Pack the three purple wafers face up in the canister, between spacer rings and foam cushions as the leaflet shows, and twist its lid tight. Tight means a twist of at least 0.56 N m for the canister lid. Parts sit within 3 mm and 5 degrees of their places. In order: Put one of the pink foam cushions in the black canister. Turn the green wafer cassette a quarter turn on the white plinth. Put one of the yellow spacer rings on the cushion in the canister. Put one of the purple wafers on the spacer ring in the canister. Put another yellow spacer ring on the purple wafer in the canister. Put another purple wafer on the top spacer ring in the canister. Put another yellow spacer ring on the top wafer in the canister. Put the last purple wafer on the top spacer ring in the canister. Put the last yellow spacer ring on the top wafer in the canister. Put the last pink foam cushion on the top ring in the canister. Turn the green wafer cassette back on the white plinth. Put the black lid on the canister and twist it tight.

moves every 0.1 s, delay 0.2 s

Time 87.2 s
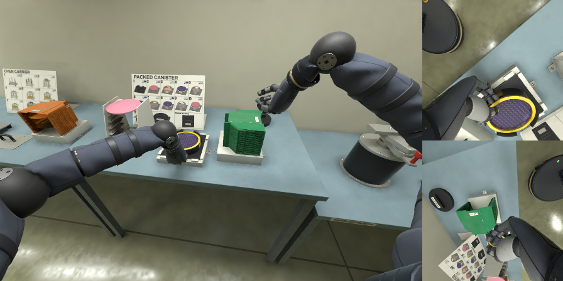C538 R542554379449525582513597478005t515537624i524557626m506557626r490540566l479539559e618553306 L467615384512544589508410543010t514466625i524440625m506440626r490457557l478458551e413564296 E483538

L498496486r500501504l501503504
L492490482501499500500r500500504l501501505
L485486481503498499500m500501500r500500502
L474484485505496499500t500503500i500497500m500498500r500500502l500499503
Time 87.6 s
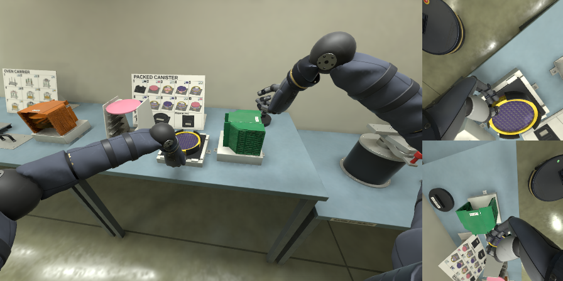C538 R542554379449525582513597478005t515537624i524557626m506557626r490540566l479539559e618553306 L466614380512544589508410543010t515466625i523442626m506441626r490458560l478460555e409564295 E483538

L463485492507494499500r500500502l500500502
L456484499508493499500e470492479
Re499501501 L455483502509492499500r500501501
L456481505508492499500r500501501
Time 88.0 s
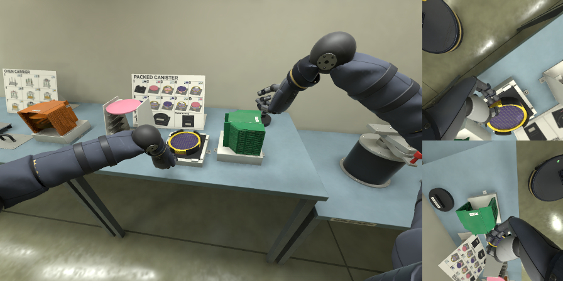C538 R542554379449525582513597478005t515537624i524557626m506557626r490540566l479539559e618553306 L455608374508537592505407537013t515468625i523440626m506439626r490458564l479461559e398561288 E483538

L458480509508493499500
L459481515507493500500r500501501
L461481522506493500500
L463482527504493500500
